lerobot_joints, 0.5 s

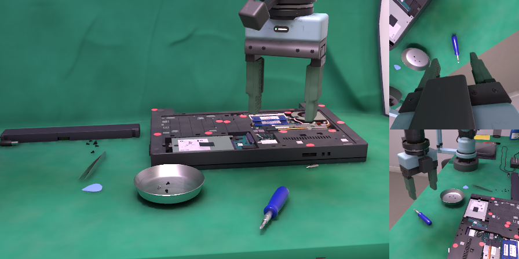R joints 2 42 98 0 90 -62, 514 -16 145, 0 0 -100, 87 -49 0, 66. Camera 350 -612 337, 7 94 -34, 100 -8 -2
{"j1.pos": 1.9, "j2.pos": 41.8, "j3.pos": 98.5, "j4.pos": 0.1, "j5.pos": 90.0, "j6.pos": -62.2, "grip.pos": 70}

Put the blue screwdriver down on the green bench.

{"done": true}
